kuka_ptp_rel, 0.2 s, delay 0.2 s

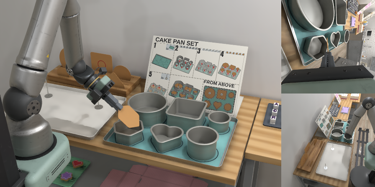R joints 17 28 17 141 -82 59 76, 351 -175 972, -3 -77 -64, -2 -64 77, 0. Torso joints 587. Base. Camera -776 -733 1736, 81 33 -49, 36 -93 -3

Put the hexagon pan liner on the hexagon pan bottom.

PTP_REL {A1 -0.41, A2 2.05, A3 -0.47, A4 -0.44, A5 -1.29, A6 0.05, A7 1.87}
GRIP(0.0)
